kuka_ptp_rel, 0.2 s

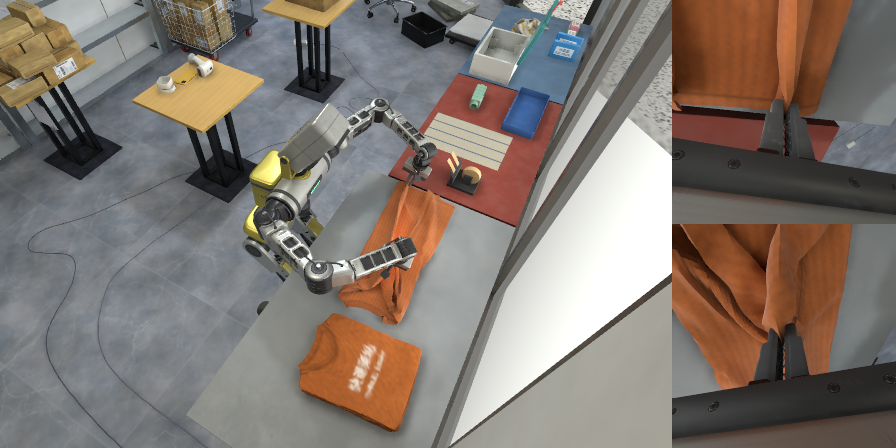R joints 100 30 -98 81 -60 89 135, 456 -96 103, -27 22 -94, -96 -12 25, 4. L joints 104 71 -109 100 -80 95 -64, 378 379 43, -22 0 -97, -97 5 22, 4. Torso joints 283. Base. Camera 622 -901 1391, -26 55 -80, 90 43 1

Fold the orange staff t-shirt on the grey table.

R: PTP_REL {A1 -1.36, A2 -0.38, A3 -1.21, A4 -1.28, A5 -1.14, A6 -2.73, A7 4.01}
R: GRIP(0.0)
L: PTP_REL {A1 -0.69, A2 -0.93, A3 -0.23, A4 -1.36, A5 0.30, A6 0.00, A7 -0.52}
L: GRIP(3.9)
